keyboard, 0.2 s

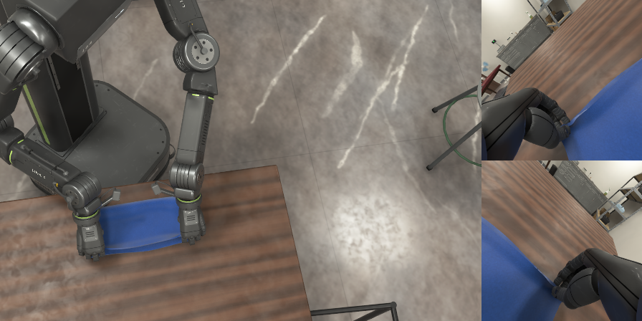R -174 1571 394, 0 100 0, 20 0 -98, 0, tips 13 35 103, 17 48 105, 4 47 105, -10 43 103, -23 44 92. L 44 1570 440, -1 100 0, -20 -1 98, 0, tips 13 -37 102, 18 -49 105, 3 -47 104, -10 -43 102, -23 -45 92. Camera 1597, 11 92 38, 99 -12 0

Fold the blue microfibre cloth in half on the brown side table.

-
